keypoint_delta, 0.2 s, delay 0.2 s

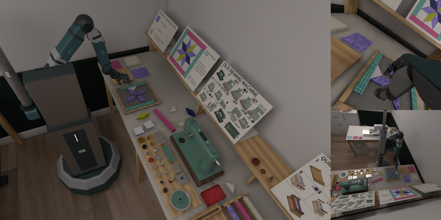R -251 1143 1259, -6 99 16, 93 0 36, 28, tips 15 17 124, 15 76 126, 6 44 74. Base. Camera 1247, 5 75 66, 100 -7 0

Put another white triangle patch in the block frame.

R571507469507500510502500495t500499500i500500499m500500500 B500500500
